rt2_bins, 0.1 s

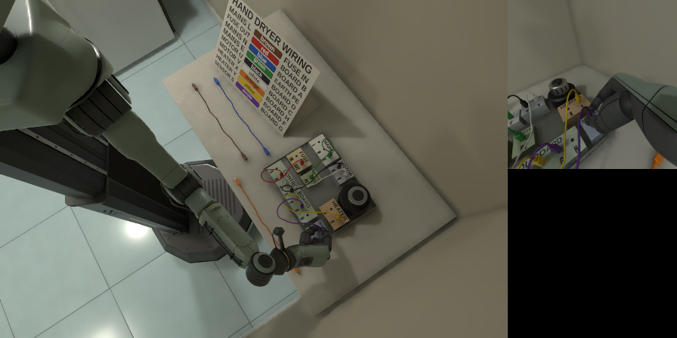R 547 -249 949, 30 62 -72, 90 -44 0, 0, tips 19 44 148, 22 68 150, 8 54 75, -14 52 68. Base. Camera 416 -348 2045, -5 28 -96, 99 -9 -8

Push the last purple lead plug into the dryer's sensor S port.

0 128 128 128 129 129 128 255 128 128 128 128 128 128 128 128 128 128 128 128 128 128 128
